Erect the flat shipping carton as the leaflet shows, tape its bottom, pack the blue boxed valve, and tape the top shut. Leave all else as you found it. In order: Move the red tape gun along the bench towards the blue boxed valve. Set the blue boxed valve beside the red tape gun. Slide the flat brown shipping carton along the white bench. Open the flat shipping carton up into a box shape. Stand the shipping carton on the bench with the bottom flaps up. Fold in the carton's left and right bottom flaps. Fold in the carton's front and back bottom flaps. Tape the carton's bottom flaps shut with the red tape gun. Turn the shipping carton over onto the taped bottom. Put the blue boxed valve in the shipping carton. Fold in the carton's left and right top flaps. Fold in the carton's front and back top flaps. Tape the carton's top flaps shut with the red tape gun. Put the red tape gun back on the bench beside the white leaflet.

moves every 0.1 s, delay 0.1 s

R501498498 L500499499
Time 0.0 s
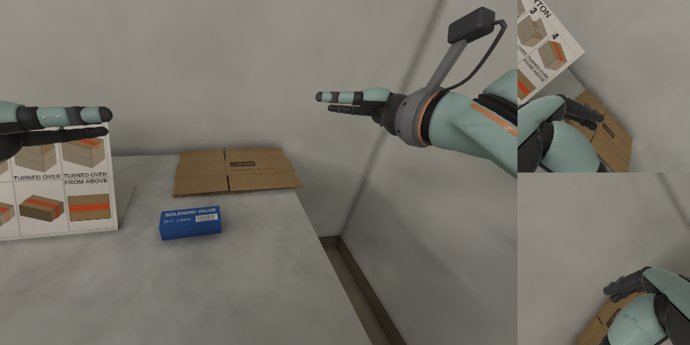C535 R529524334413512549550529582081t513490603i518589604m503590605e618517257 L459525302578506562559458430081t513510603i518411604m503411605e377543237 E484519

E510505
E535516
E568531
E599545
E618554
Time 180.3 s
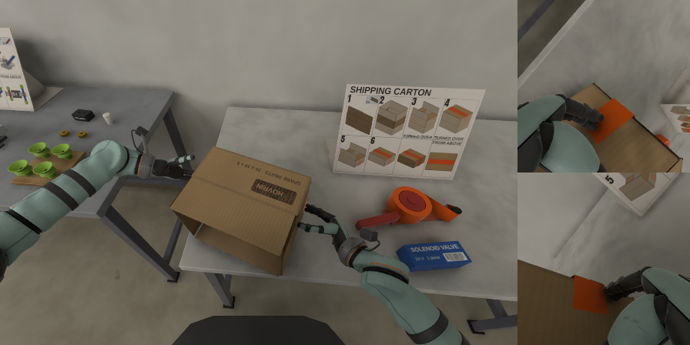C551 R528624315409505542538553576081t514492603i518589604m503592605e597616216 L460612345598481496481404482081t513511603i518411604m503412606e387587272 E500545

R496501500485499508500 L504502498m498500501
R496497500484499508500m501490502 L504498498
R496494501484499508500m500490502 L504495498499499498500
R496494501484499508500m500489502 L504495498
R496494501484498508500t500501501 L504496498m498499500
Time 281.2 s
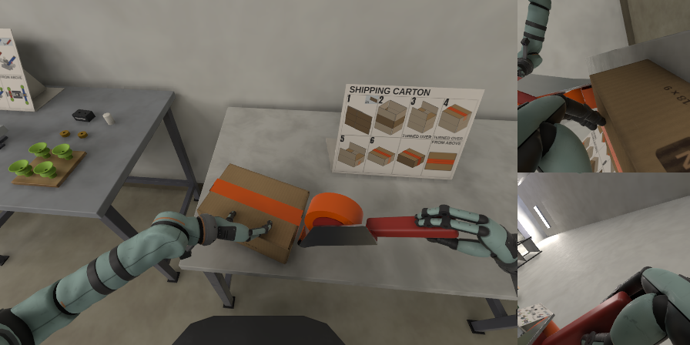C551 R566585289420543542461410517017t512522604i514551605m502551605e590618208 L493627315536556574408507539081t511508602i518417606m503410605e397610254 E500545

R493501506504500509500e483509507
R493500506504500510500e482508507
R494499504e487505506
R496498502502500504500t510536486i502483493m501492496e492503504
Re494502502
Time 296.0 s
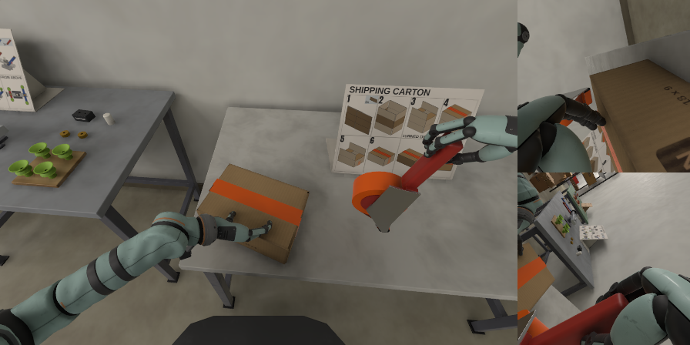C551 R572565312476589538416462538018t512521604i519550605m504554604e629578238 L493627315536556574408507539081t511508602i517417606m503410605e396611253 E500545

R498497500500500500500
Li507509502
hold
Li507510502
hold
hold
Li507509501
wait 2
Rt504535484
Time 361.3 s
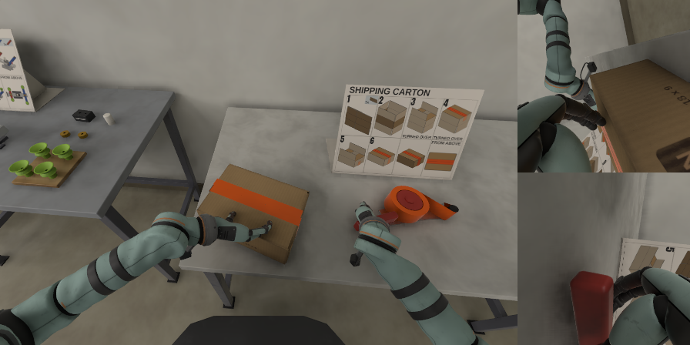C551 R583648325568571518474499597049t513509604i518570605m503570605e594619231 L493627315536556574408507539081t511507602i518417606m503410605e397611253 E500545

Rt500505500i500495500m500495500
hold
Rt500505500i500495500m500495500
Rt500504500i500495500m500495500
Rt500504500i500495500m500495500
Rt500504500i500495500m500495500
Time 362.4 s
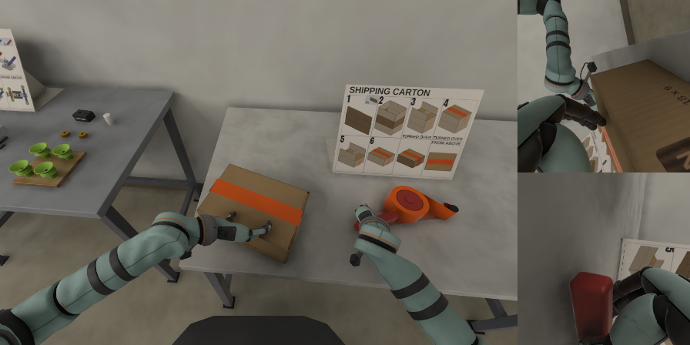C551 R583648325568571519474499597023t513520604i518556605m504556605e594619231 L493627315536556574408507539081t511507602i517417606m503410605e397611253 E500545

Rt500504500i500495500m500495500
Rt500501500i500499500m500499500
Rt501513496i499492497m500496498
Rt502525491i499485494m500493496
Rt503532486i499481491m500490495
Rt503530487
Rt503531487i499480491m501489495
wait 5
R504483501
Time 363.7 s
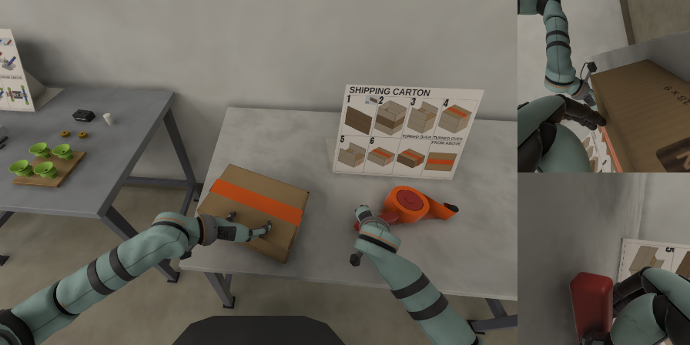C551 R583648325568571519474499597016t513524604i517552605m504553605e594619231 L493627315536556574408507539081t511507602i517417606m503410605e397611253 E500545

R509467503
R511462503
R511462503t506530487m500487494 Li507509502
R512461503e507495511
R513461504e508494513 Li507509501
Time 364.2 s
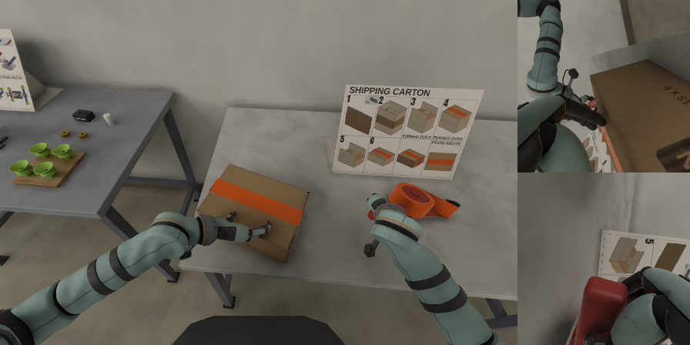C551 R587635326568571518474500597016t510524604i517552605m504554606e596618233 L493627315536556574408507539081t511507602i518418606m503410605e397611253 E500545

R513461504
R515461504t508530487i499481492m499485493 Li507508501
R518461505500501501500
R521462506499501504500
R525464507498500507500t508531486m500488494
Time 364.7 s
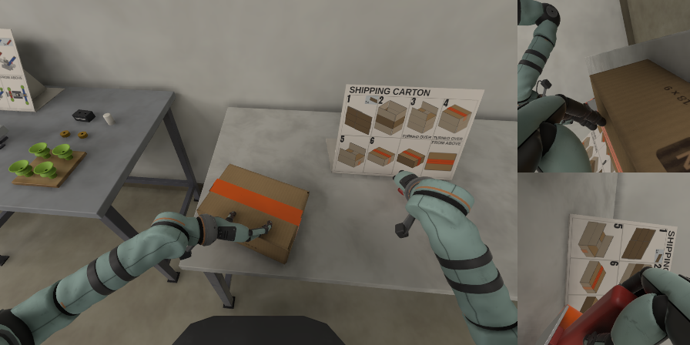C551 R596612328567572518474500597016t511524604i514552605m503553606e600614241 L493627315536556574408507539081t511507602i517417606m503410605e397611253 E500545

R529467508498500509500e515484520
R532472509497501512500t503531486i503480491 Li507509502
R534476510497501514500
R533478509497500515500t498529487i501478491m501491496
R531479508496500516500i494481492m501489495
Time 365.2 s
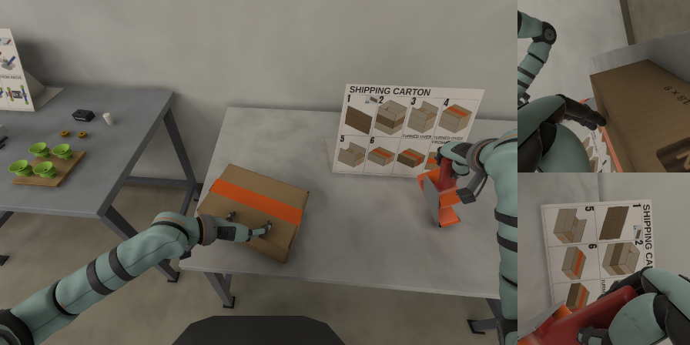C551 R613596333550586513475500597016t518524604i522552605m503552605e607606252 L493627315536556574408507539081t511507602i517418606m503410605e396610253 E500545

R527477507496500515500
R521473505497500514500
R512469502498498512500i502479491 Li507508501
R502468498499495511500e512475508
R490470493500492509500e510481503 Li507507501
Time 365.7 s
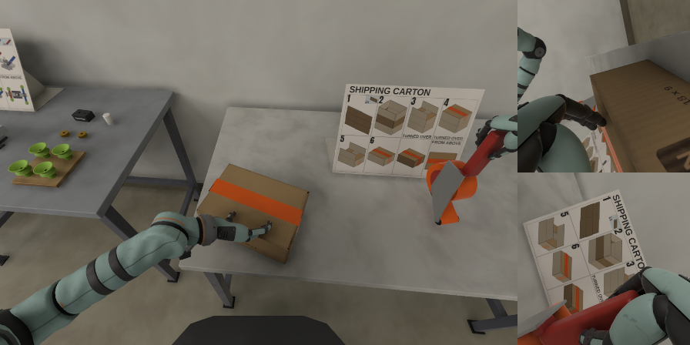C551 R625584336523597507473500596015t515524604i513552605m502551605e616591260 L493627315536556574408507539081t511507602i517418606m503410605e396610253 E500545

R480473490501490507500t499530487i504478491
R471479486502487506500
R464484483502485506500
R461486482503484505500e503500493
R461487482503483505500t498530487i503478490e501502496
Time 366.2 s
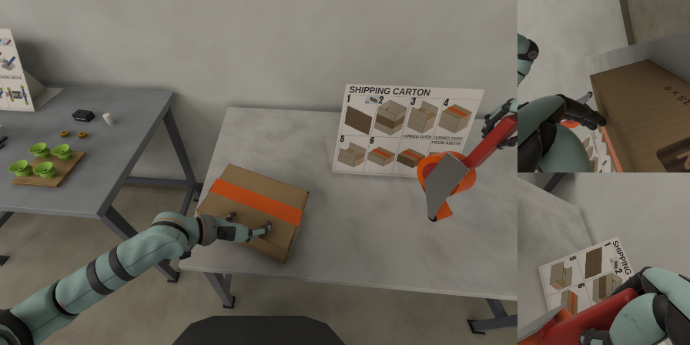C551 R613572330507599512453493588016t515524604i514552605m502551605e621584258 L493627315536556574408507539081t511507602i518418606m503410605e396610253 E500545

R460488483503483506500e501501497
R460488482502483506500e500501498
R460487482502483506500 Li507508502
R460487482503483506500
R460488482503483506500i500480491
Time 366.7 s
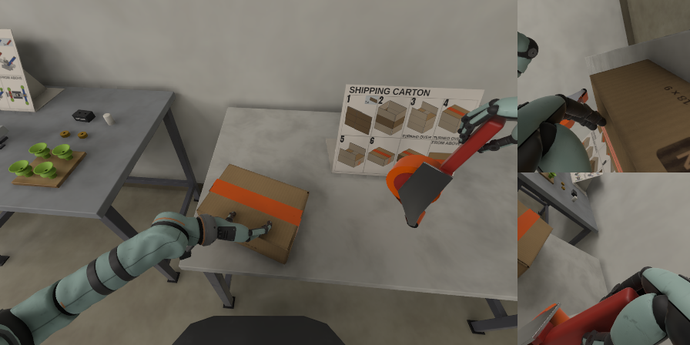C551 R592566320493598517429483569016t512524604i516552605m503553605e622584256 L493627315536556574408507539081t511507602i518418606m503410605e396610253 E500545

R460488483503483506500e495504509 Li507508501
R460488483503483506500e492505512 Li507507501
R463489484502484505500e493503512 Li508506501
R477492490501490503500
R491496496501496502500
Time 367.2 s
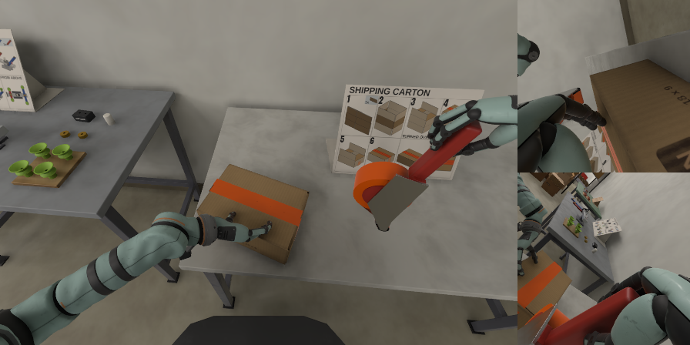C551 R571560311478596518414473543016t510524604i517552605m503554606e619585261 L493627315536556574408507539081t511507602i518418606m503410605e397611253 E500545

Rt504529487m501486493
R499499500500500501500 Li508506501
hold
R499498500500500501500
R499497500 Li508505501
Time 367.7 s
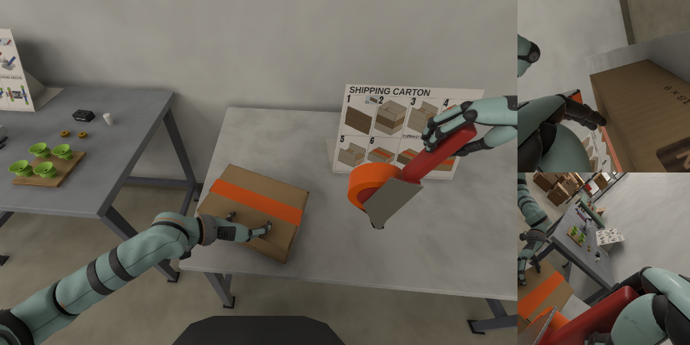C551 R569560310476596518413471539016t510524604i517551605m503554605e619585262 L493627315536556574408507539080t511507602i518417606m503410605e397611253 E500545

hold
hold
Rt506530487m501487494
hold
hold
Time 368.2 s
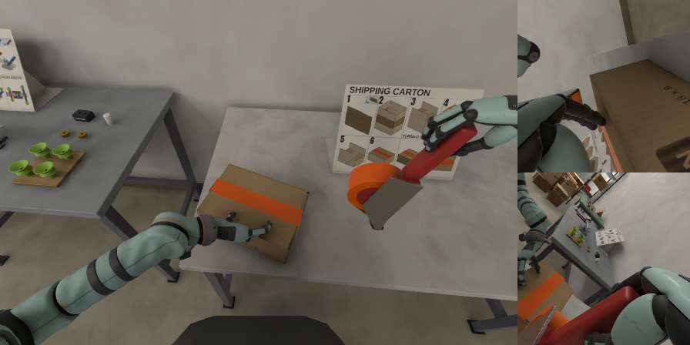C551 R569560310476595518413471539016t510524604i517551605m503554605e619585262 L493627315536556574408507539080t511507602i518417606m503410605e397611253 E500545

hold
hold
hold
R479494510 Li507505501
R459490520501500500500e484493534
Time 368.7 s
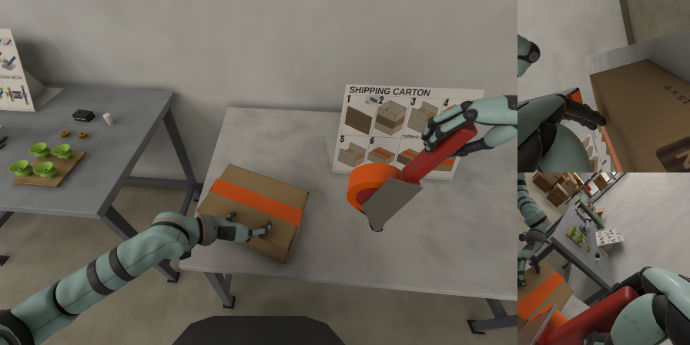C551 R569560310476595518413471539017t511524604i518551605m504554605e619585262 L493627315536556574408507539080t511507602i518417606m503410605e397611253 E500545

R453488523e478492540
R452489523502501500500e474492539
R453489523t506530487e471491538
R454488523502500500500e468490536
R454488522e466490533
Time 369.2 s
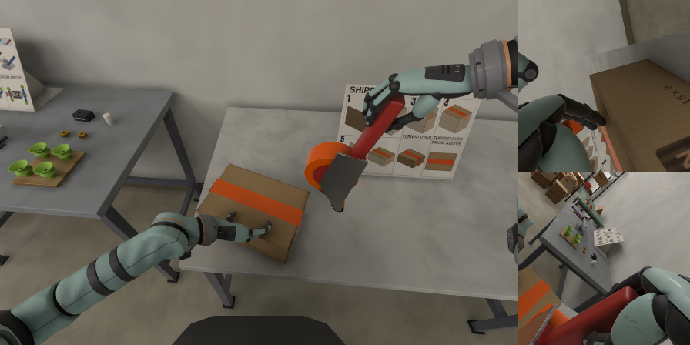C551 R545555322478596518413472540017t511524604i518551605m504553605e607580282 L493627315536556575408506539080t511507602i517417606m503410605e397611253 E500545

R453488522502501501500e463491530
R453488523503501501500e461491528 Li507506501
R453489522503500500500e460490525
R453490521e458490522
R453490521502501500500e457491518
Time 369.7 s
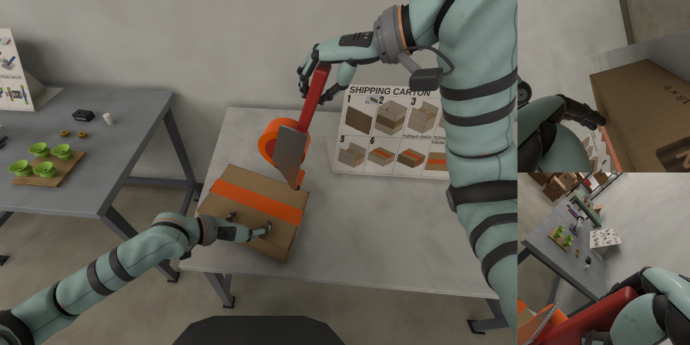C551 R520550335479596520412473539016t513523604i518552605m504553605e587573298 L493627315536556575408506539080t511507602i518417606m503410605e397611253 E500545

R452493519e457492514 Li507507501
R451496516e458495510
R451499513e458497507 Li507508502
R450502510
R450505507502500501500 Li507509502
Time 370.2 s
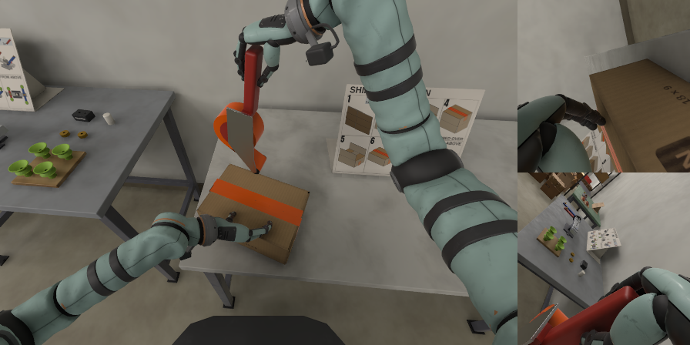C551 R493549345480596521412473540016t513523604i518552605m504553605e564568306 L493627315535556575408506539080t511507602i518417605m503410605e397611253 E500545

R451507505e468496500
R452511502e479490501
R453515499e487485502
R455519496e489486501
R461521494e490489501 Li507508501
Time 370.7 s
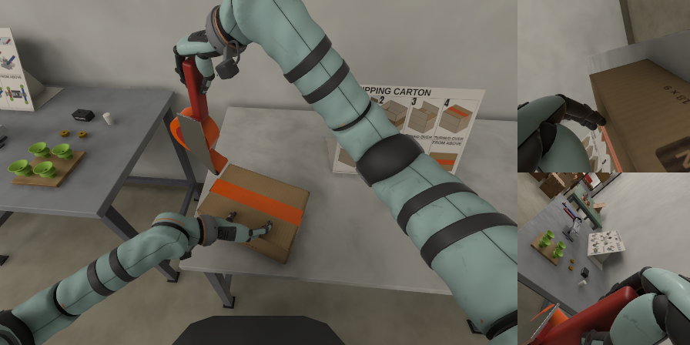C551 R466555348481596522412473540016t513523604i518552605m504553605e549562307 L493627315536556575408507539080t511506602i518417606m503410605e397611253 E500545

R477514495e495494500
hold
Lt505500500
Li507510502
Lt506500500i507510502
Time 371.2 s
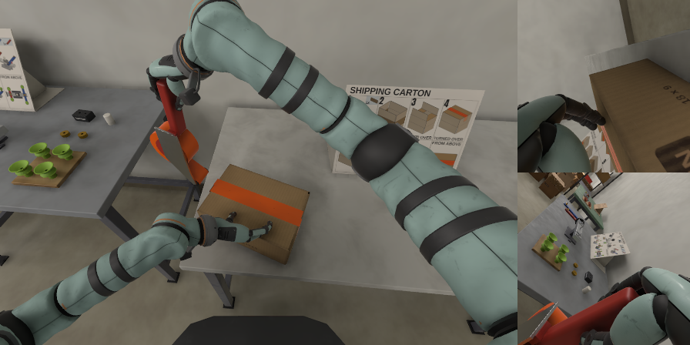C551 R455562346480595523412472539016t514523604i518552605m504553605e546559307 L493627315536556575408507539080t511506602i518416605m503410605e397611253 E500545

Li507511502
Li507510502
hold
Lt504500500
hold
